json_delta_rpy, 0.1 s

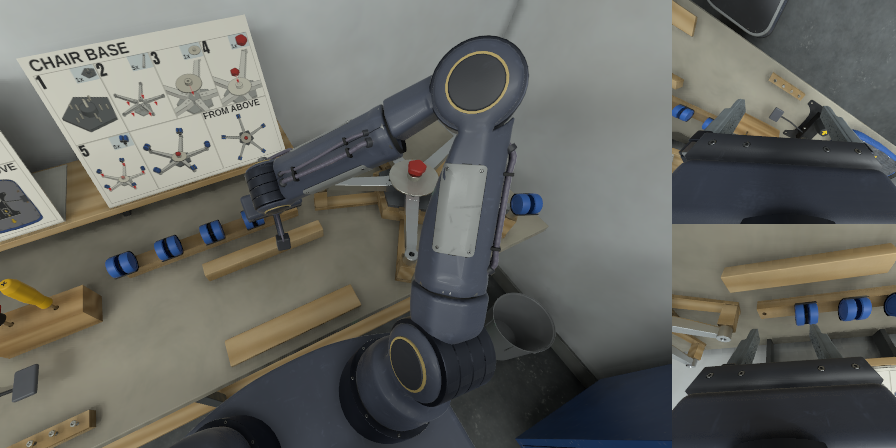R 486 -82 946, 50 -3 -87, 4 100 -1, 72. L 227 424 1083, 0 0 -100, -48 88 0, 110. Base. Camera 36 -30 1508, 51 -24 -82, -43 -90 0

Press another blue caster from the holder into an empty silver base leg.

{"right": {"position": {"x": 9.2, "y": 12.7, "z": -10.6}, "rotation": {"roll": 0.0, "pitch": -0.7, "yaw": 0.1}}, "left": {"position": {"x": -0.1, "y": 0.4, "z": -0.1}}}
